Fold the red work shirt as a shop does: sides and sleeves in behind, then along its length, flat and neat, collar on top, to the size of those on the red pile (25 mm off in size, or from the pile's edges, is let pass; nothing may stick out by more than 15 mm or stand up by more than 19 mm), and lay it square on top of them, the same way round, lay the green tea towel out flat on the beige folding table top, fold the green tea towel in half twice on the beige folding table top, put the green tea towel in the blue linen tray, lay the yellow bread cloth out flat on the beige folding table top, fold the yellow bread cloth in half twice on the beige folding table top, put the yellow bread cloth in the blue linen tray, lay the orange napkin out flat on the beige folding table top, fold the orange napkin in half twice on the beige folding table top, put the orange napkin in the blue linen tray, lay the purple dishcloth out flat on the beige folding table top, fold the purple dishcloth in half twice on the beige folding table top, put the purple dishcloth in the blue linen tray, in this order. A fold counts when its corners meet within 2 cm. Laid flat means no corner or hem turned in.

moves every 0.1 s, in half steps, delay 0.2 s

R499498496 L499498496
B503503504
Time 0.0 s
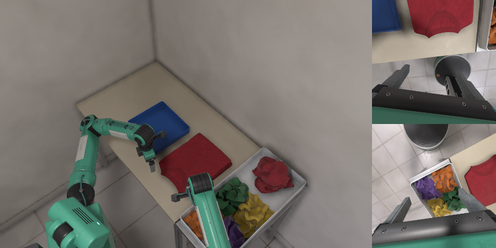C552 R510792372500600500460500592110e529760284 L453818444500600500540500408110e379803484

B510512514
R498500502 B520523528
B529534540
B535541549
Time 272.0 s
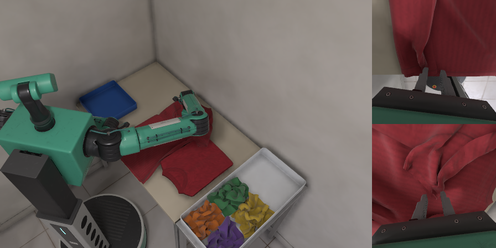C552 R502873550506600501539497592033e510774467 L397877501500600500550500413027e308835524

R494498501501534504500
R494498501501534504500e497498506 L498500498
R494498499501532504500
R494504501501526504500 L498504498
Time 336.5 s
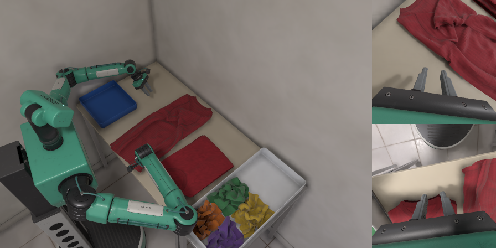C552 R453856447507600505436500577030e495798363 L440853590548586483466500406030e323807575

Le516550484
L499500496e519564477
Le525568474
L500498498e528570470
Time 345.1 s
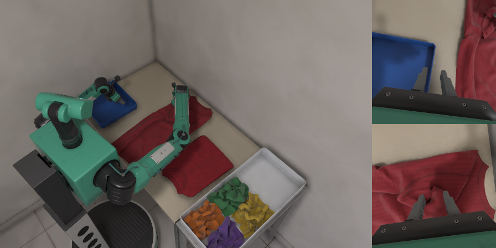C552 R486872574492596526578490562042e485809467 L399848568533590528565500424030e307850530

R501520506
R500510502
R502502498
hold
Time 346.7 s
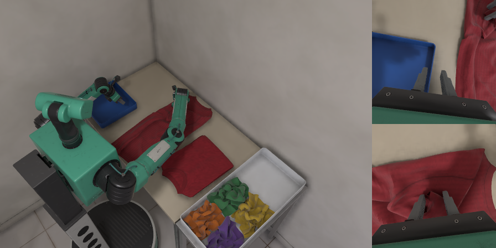C552 R486878576492596526578490562029e480809470 L399848568533590528564500424030e307850530

hold
hold
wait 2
R501490494
R503480492
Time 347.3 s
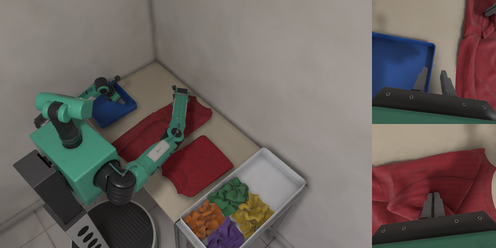C552 R486878576492596526578490562003e480809470 L399848568533590528564500424030e307850530

R507466489
R512456486
R519450479500498500500
R526452472500498498500
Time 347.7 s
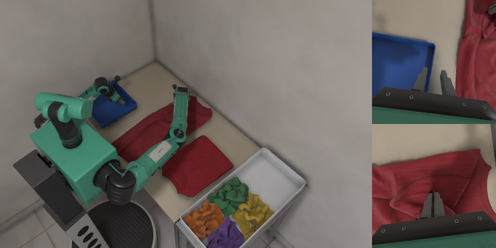C552 R487874575492596526578489562003e483808468 L399848568533590528564500424030e307850530

R534458465497496496500e537494475
R539462458495492493500
R540468454495490493500
R544472452497490490500
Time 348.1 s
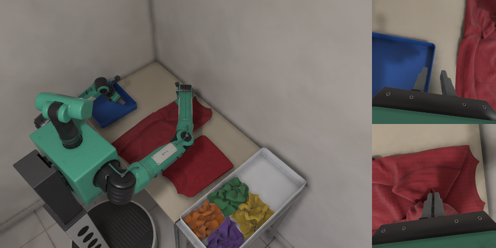C552 R495864568494597525576488564003e494806461 L399848568533590528564500424030e307850530

R548476449497492490500
R548476449495492493500
R548474449495492493500
R548476451497490490500
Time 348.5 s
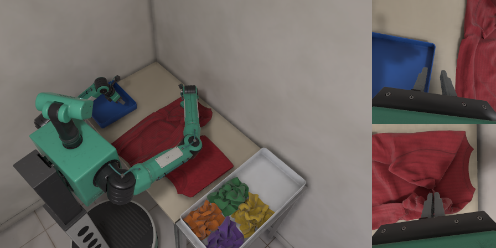C552 R503859560499597523571485569003e502805455 L399848568533590528564500424030e307850530

R546480451497490490500
R548486449495492493500
R548494449495492493500
R550500449495490491500
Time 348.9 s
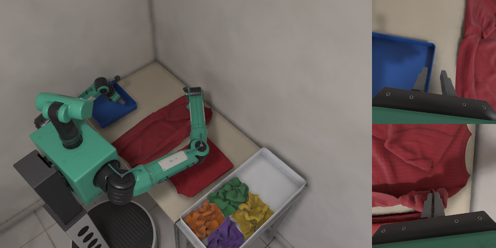C552 R513855550504598520565482574003e510802446 L399848568533590528564500424030e307850530

R550506449493490491500e518504467
R552508449493490493500
R550510449493490493500
R550510449495488491500
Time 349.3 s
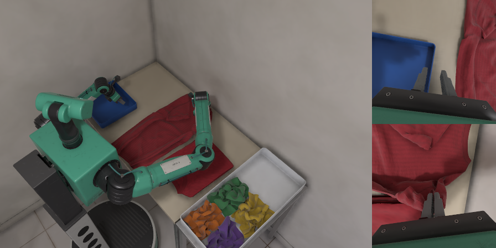C552 R523855540509598516559482579003e515801438 L399848568533590528564500424030e307850530

R550510449495490491500
R550512449495490493500
R548516451495490493500
R546522453495490491500
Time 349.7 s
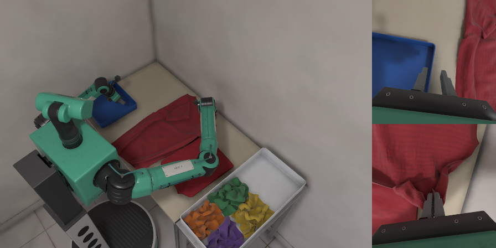C552 R534858530513598513552482583003e520802430 L399848568533590528564500424030e307850530

R546528455495490491500
R542532456495490491500
R537532459495490491500
R532528465495490493500
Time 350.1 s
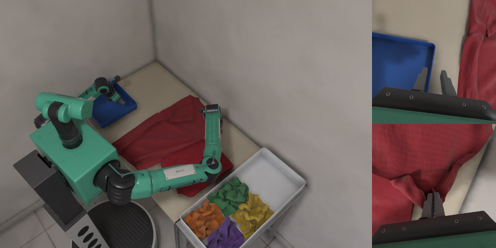C552 R544863520518598510545482588003e523802423 L399848568533590528564500424030e307850530

R521518477497494494500
R514512486
R505504493500498498500
R501500496
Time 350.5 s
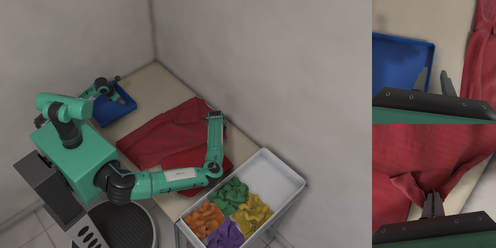C552 R549869514523597509539483590003e524803418 L399848568533590528564500424030e307850530

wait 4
R500498500
hold
hold
hold
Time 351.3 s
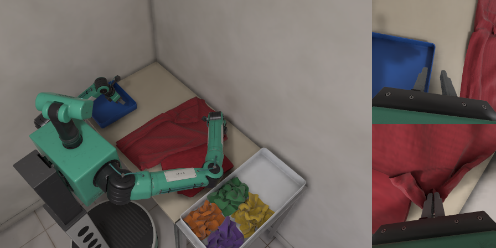C552 R550869514523597508539483591003e524804418 L399848568533590528564500424030e307850530

R498504498
R498512500
R496522503
R494526503
R496524501
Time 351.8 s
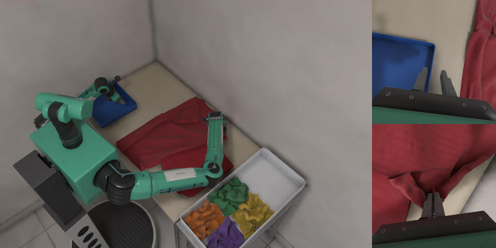C552 R550871514523597508539483591003e524804418 L399848568533590528564500424030e307850530

R496516501
R498508500
hold
hold
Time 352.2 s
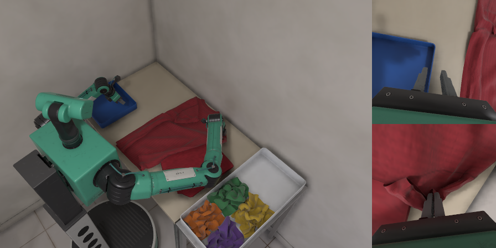C552 R549876515523597508539483591003e523806419 L399848568533590528564500424030e307850530

hold
R500498498500500500527
hold
hold
hold
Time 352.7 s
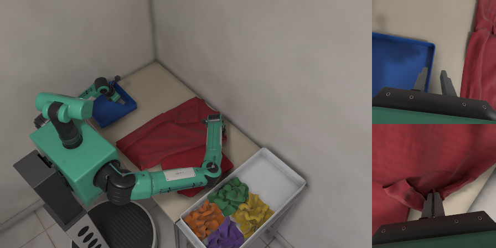C552 R549876515523597508539483591006e523807420 L399848568533590528564500424030e307850530

hold
hold
R499488496
R501474494
R503454492
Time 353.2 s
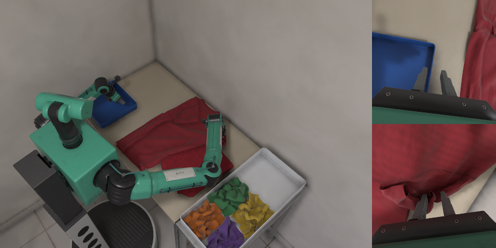C552 R549876515523597508539483591030e523806419 L399848568533590528564500424030e307850530

R505440489
R506440483500492498500
R505448477499484496500
R502462473501476494500
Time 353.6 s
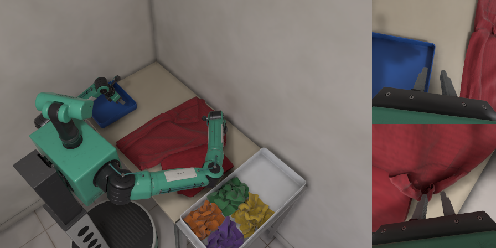C552 R550865513523597509537483591030e525802416 L399848568533590528564500424030e307850530

R502472471501470492500
R502480469499468492500
R502486471499466492500
R500490470501466492500
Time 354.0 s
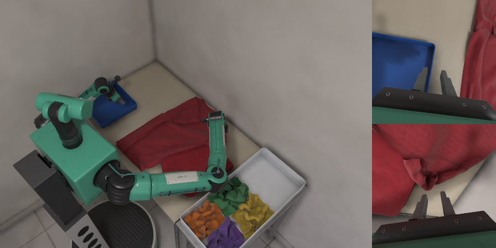C552 R551859508526596513520481596030e528799409 L399848568533590528564500424030e307850530

R500490470501466492500
R500490470499468492500
R502490469499468492500
R502490469501466492500
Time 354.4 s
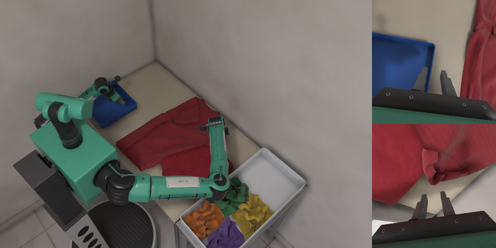C552 R551857502528594520494481598030e530797400 L399848568533590528564500424030e307850530

R500488470501466492500
R500488468501466492500
R500490470501468492500
R500492470499468490500
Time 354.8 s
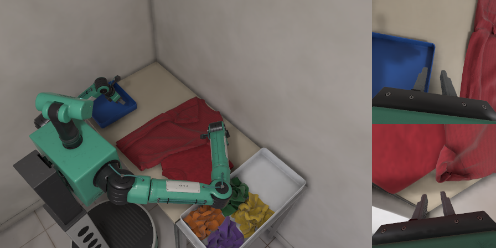C552 R552855496528592527470482594030e531795390 L399848568533590528564500424030e307850530

R500490470499466490500
R500488470501466492500
R500488468501466492500
R500490468499466492500
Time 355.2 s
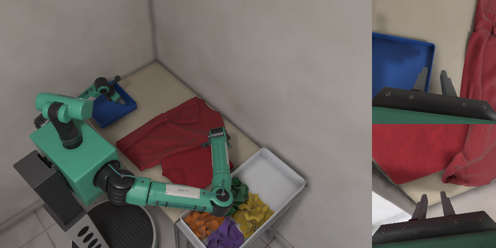C552 R552853490526590534444485582030e531793378 L399848568533590528564500424030e307850530

R500490470499466492500
R500490472501468492500
R500490472501468492500
R500490470501466490500
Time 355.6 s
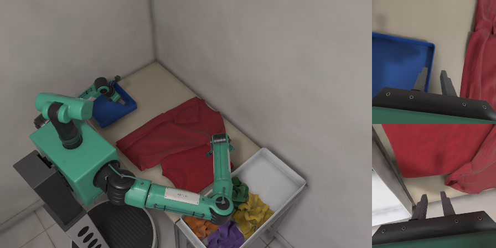C552 R552852484523589539427489568030e530791371 L399848568533590528564500424030e307850530

R500488470501466490500
R498490470499466492500
R500490470499468492500
R500490474501470492500
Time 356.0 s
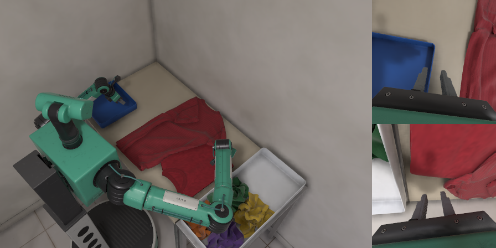C552 R552850478519587545412494548030e529789363 L399848568533590528564500424030e307850530

R499490478501474494500
R500492484499482496500
R499496490500488498500
hold
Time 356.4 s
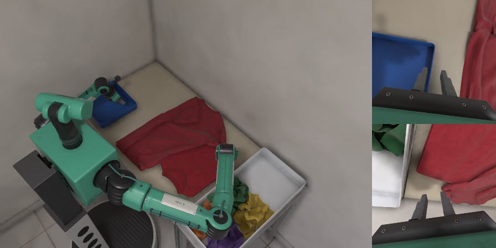C552 R553848473514587548404499529030e527787356 L399848568533590528564500424030e307850530

hold
hold
R498498500498504500500 L502498500
R497498505498508500500 L508500501
R497500510498514502500 L521502505
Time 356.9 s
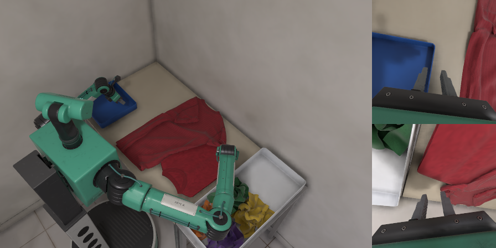C552 R553848472512587548403499526030e527787355 L399848568533590528564500424030e307850530

R498502514497520505500 L531504508
R498504518497528506500 L542504508
R497506523495532507500 L546506510
R497506523495532507500 L548506510
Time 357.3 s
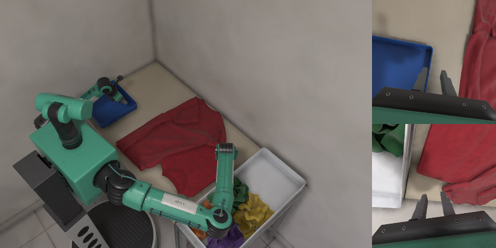C552 R553849474515588546406498535030e528788358 L403849569532590528565500424030e311850531

R497504523495532507504 L548506510500500500504
R497502523495532507500 L550506509
R497502523495534507497 L548506510500500500497
R497504523495534507500 L548506510
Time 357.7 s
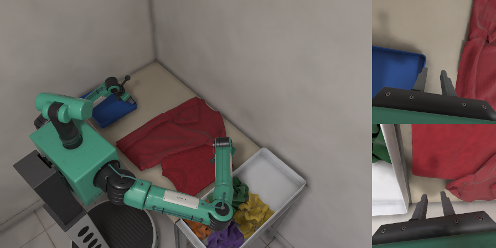C552 R553850479520590538417495556034e530789366 L414851571532591527565500424034e321851534

R495504523495532507500 L548506510
R495504523495532507500 L549506507
R495502523495532507500 L549508507
R497502523495534507500e503500552 L550506509
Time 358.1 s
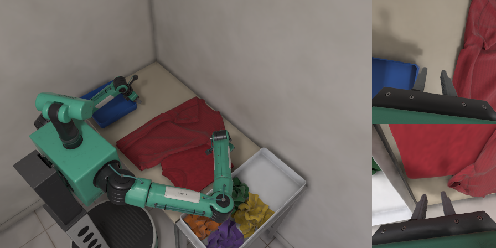C552 R552852485524593528435493576031e531791378 L426853574532591527565500424031e333851536

R497502523495534507505 L550506511502500498505
R497504523495532507500 L548506510
R497504523495532507496 L548506510500500498496
R497504523495532507500 L548506510
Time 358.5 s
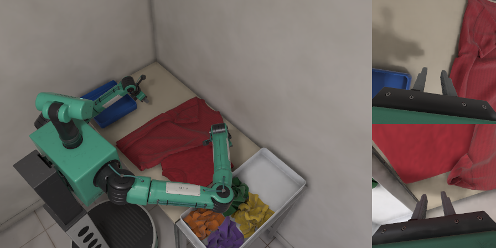C552 R552853489525595520453494588036e532791385 L435854576532591528565500424036e340851537

R497504523495532507500 L548508510500500500500
R497504521495532507500 L548508510
R497502521495532507500 L550504511
R495504523495534507500 L550504509
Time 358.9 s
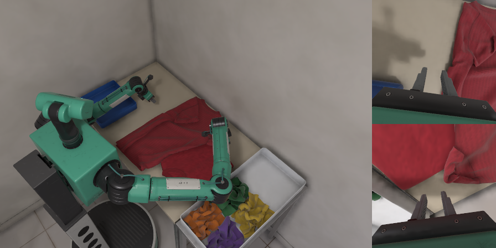C552 R552854495523597509478496598032e531793398 L447856578532591527565500424032e352849538

R495506523495534507505 L548508510500500500505
R497506521497532506500 L546510510
R497508521499532506500 L546512510
R495510521501532506497 L544516508502500498497
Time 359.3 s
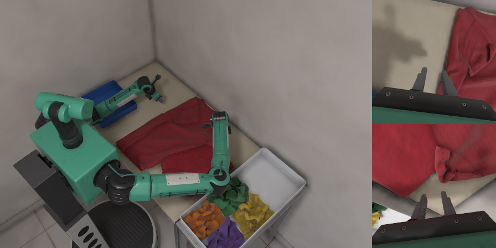C552 R552856499519598501500498600033e530794405 L457858580532591527565500424036e359847538

R495512519503534508500 L542520508
R494512517505534507500 L542522508
R495514519505532505500 L542522510
R495514519503532506500 L542524508
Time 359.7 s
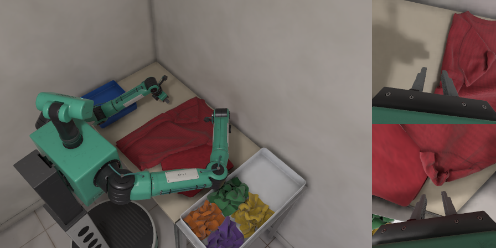C552 R551858503514599498524499597034e528796413 L466862583532591528565500424034e367845537

R495514521503532506500 L542522510500500500500
R493514519503534506500 L542522510
R492514517505534507500 L540522511
R494514517505532507500 L540522509
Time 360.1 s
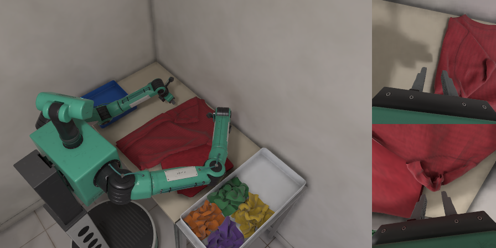C552 R551861508508600497546498589034e526798418 L476867585532591527565500424034e375843536

R496514519505532505500 L540524509
R496512517503528504500 L535520507
R496510513503524504500 L529516506
R493504509503518504500 L521508505
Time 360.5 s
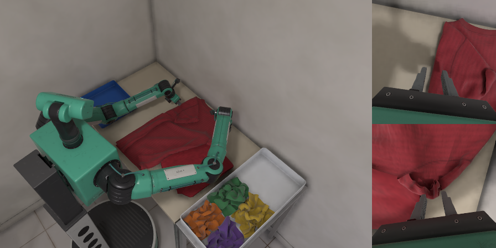C552 R550865512503600499566499575034e523801422 L485873587532591527565500424034e383839535

R495502505502512502500 L510504503
L502502500
L500498500
R498496498500500500500
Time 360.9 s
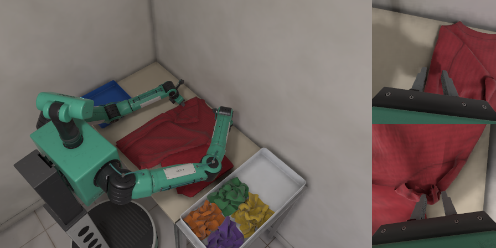C552 R549867514500600500577500564034e522802425 L490876588532591527565500424034e388836534

hold
R498498500
hold
L494498501
hold
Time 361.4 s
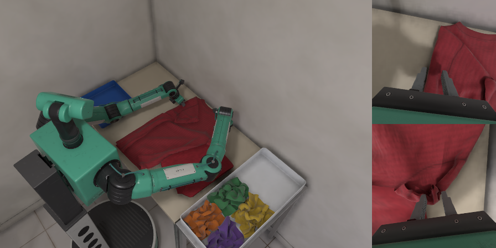C552 R549867514500600500577500564034e522802425 L490876589532591527565500424034e388836534

hold
hold
R498502498 L498498498
R498506498 L498500498
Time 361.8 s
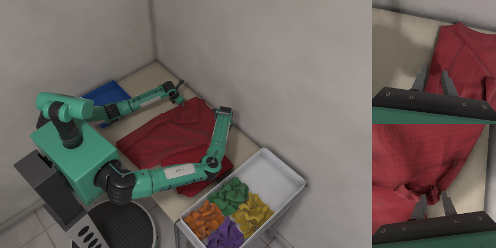C552 R549867514500600500577500564034e522802425 L490876589532591527565500424034e388836534

R498514498 L498504498
R498522498 L500508498
R498528498 L499510496
R496528501 L499510496
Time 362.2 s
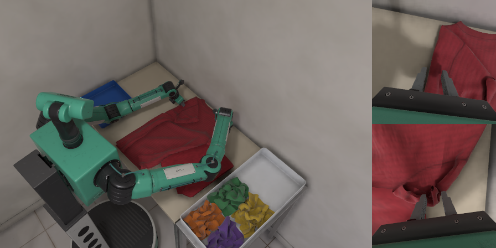C552 R550870514500600500577500564034e522803425 L490877589532591528565500424034e388837534

R496526501 L497508496
R496524501 L500506498
R498518500 L500504498
R500510500 L498502498
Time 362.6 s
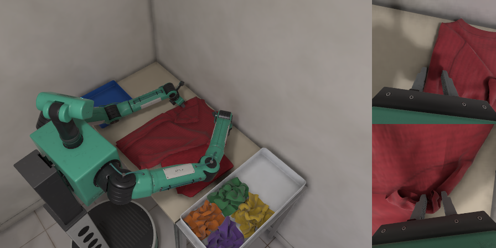C552 R549876514500600500577500564034e520806426 L490879588532591527565500424034e388837533

R500504498
hold
L498498498
hold
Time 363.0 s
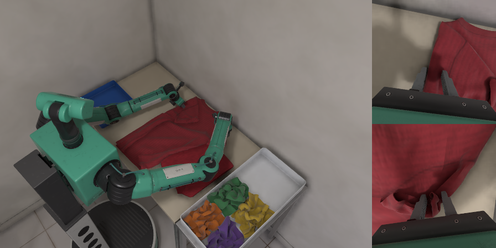C552 R550878514500600500577500564034e520807427 L490880588532591528565500424034e388837533

hold
hold
R496496499
hold
R496496501
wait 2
